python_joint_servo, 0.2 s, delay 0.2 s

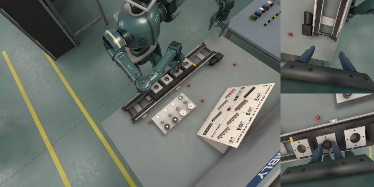R joints 81 7 -90 112 -109 95 104, 336 48 1010, 18 0 -98, 0 -100 0, 31. L joints 113 96 -106 121 -89 96 -65, 320 430 1071, 0 0 -100, -100 0 0, 80. Torso joints 479. Base. Camera 682 -409 1943, -37 15 -92, 62 77 -13
right.servo_j([1.410, 0.122, -1.566, 1.951, -1.897, 1.660, 1.816])
right.gripper.move(0.031)
left.servo_j([1.970, 1.670, -1.858, 2.105, -1.548, 1.683, -1.131])
left.gripper.move(0.080)
torso.move(0.479)
base.move(0.000, 0.000, 0.000)

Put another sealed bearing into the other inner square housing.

right.servo_j([1.396, 0.126, -1.564, 1.927, -1.883, 1.647, 1.790])
right.gripper.move(0.019)
